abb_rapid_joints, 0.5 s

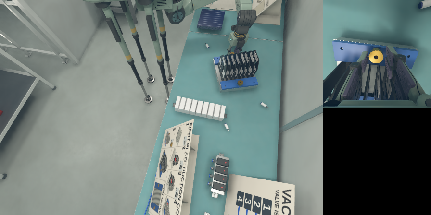R joints -23 99 75 113 75 101 161, 583 -246 78, 0 0 -100, 96 28 0, 36. Torso joints 618. Base. Camera 326 -969 947, -15 37 -91, 99 8 -13
MoveAbsJ [-23.1,98.6,74.5,113.1,75.5,100.5,161.2], vmax, fine, tool0;
g_MoveTo 36.4;
Set_torso [617.8];
Set_base [0.0,0.0,0.0];

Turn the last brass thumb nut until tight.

MoveAbsJ [-23.8,100.8,74.3,112.7,73.5,99.9,147.1], vmax, fine, tool0;
g_MoveTo 36.5;
